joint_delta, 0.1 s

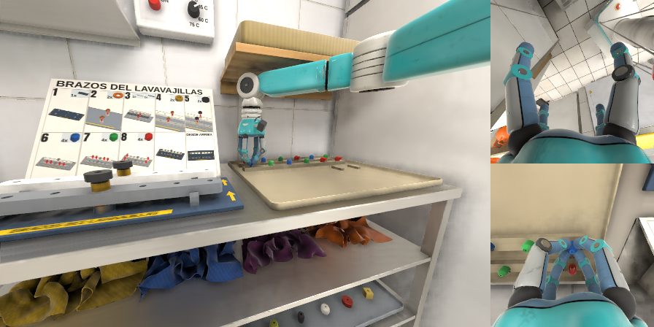R joints 86 62 -77 73 98 -87 2, 566 -354 37, 1 0 -100, 89 45 1, 11, tips 0 -12 122, 12 0 123, 0 12 123, -12 0 123. L joints 82 101 -55 136 -64 93 -33, 296 341 127, -1 0 -100, 0 -100 0, 126, tips 0 73 123, 73 0 123, 0 -73 123, -73 0 123. Torso joints 367. Base. Head -34 12. Camera 155 -53 132, 81 -55 -20, -56 -83 0

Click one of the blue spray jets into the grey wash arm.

R486536520545503539509489t500512493i480500488m500481489r520500488 L501499500500500501502500 B500500500
